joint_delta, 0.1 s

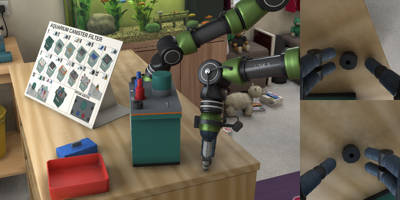R joints -3 27 41 -16 -36 -146, 652 -200 24, -10 9 -99, -94 32 12, 40, tips 0 -28 145, 12 29 147, -12 28 146. L joints -27 13 60 -33 -82 -66, 515 58 21, 2 -13 -99, 20 97 -12, 41, tips 0 30 146, 12 -28 147, -12 -28 147. Torso joints 845. Base. Camera 666 1128 672, 0 -92 -40, -100 0 -2

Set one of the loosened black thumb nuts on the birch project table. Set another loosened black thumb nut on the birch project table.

R498467595505430505501t500499500i500501500m500500500 L502475582500468453502t500501500i500500500m500499500 B500500500
